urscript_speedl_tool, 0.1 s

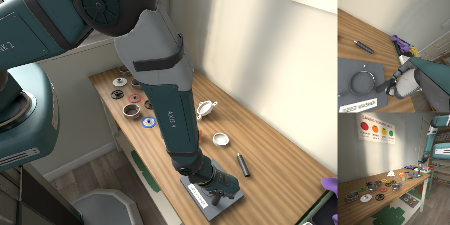R 159 616 242, 0 100 0, 99 0 -15, 9, tips 16 29 124, 16 62 125, 7 45 69. Camera 718, 0 72 69, 100 0 0

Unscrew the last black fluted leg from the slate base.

speedl(in_tool([0.000, 0.000, 0.000, 0.00, 0.00, 0.00]), a=5)
rq_move(255)
set_thumb([-0.009, -0.001, 0.000])
set_index([0.000, 0.000, 0.000])
set_middle([0.000, 0.000, 0.000])
